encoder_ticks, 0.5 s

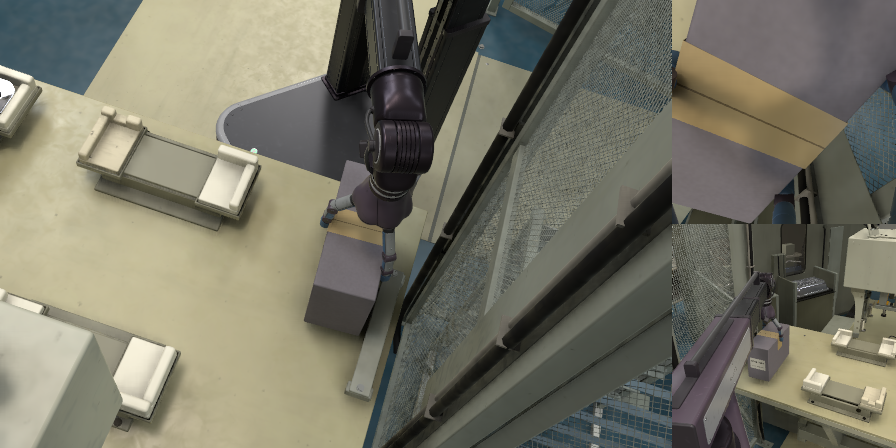R joints -64 128 153 0 -90 -74, 360 651 169, 0 0 -100, -75 66 0, 128, tips 0 -74 147, 59 36 149, -64 37 149. Torso joints 831. Camera 793 1043 1190, -33 -37 -87, -87 47 14
1315,128,153,2051,1024,1202,128,0,-74,147,59,36,149,-64,37,149,831

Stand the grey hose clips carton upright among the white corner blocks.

1314,128,152,2050,1025,1202,113,0,-57,149,53,20,150,-65,29,149,890
